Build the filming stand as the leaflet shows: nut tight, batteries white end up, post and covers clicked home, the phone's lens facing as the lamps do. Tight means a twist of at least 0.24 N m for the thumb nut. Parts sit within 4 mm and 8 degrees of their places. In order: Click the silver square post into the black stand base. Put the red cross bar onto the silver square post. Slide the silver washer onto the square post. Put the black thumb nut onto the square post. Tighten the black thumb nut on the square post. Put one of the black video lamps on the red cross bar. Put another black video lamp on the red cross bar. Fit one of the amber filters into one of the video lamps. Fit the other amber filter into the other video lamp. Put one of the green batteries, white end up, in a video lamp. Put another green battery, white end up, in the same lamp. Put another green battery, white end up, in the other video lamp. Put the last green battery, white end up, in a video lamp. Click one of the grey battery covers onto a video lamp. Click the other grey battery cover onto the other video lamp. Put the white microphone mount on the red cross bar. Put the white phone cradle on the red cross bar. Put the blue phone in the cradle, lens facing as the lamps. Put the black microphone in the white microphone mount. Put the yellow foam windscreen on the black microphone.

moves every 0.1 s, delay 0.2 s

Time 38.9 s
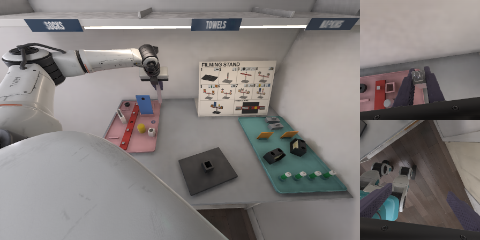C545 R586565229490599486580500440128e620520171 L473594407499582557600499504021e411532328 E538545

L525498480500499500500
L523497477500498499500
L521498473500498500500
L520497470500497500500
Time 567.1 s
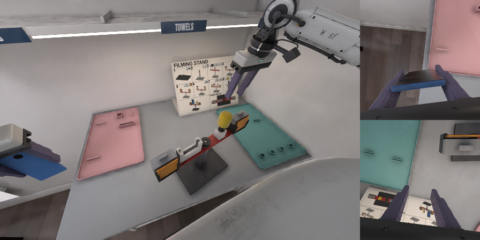C545 R559572358493599515408499461051e618526299 L395592289488597521584499554071e373535208 E475545

hold
R500500499
L501499500
R500500500 L507496502
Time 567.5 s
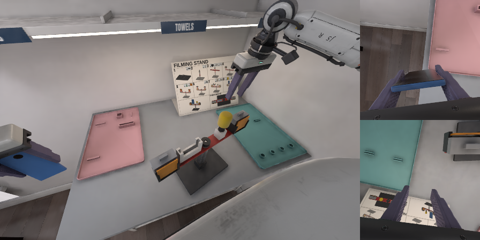C545 R560574359493599515408499461051e618527299 L395592289488597521584499554071e373535208 E475545

L514493504
L518492505
L519491505
L519490505
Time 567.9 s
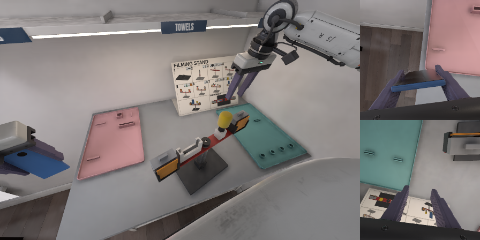C545 R560574359493599515408499461051e618527299 L399591290487597521584499554071e373535210 E475545

L520490507
L520490508
L521490508
L522490507
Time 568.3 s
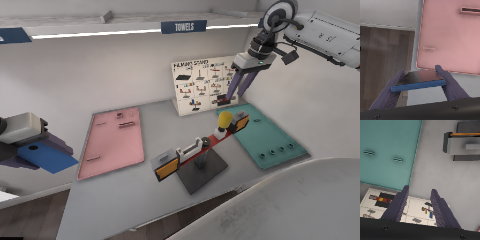C545 R560574359493599515408499461051e618527299 L407587293487597521584499554071e375533217 E475545

L523490506
L525489506
L527489506
L529489507
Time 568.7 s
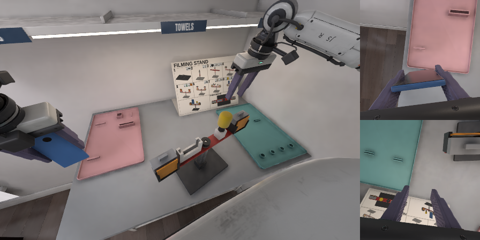C545 R560574359493599515408499461051e618527299 L417582296487597521584499554071e377531226 E475545

L529489507
L528489507
L528489506
L527488507
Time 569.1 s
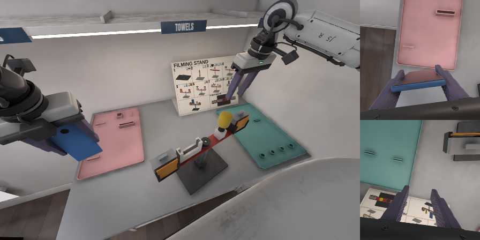C545 R560574359493599515408500461051e618527299 L430578299487597521584499554071e383527236 E475545

L526487508e517486518
Re500498499 L528487508e519477515
L530486507
L529486506e521483516
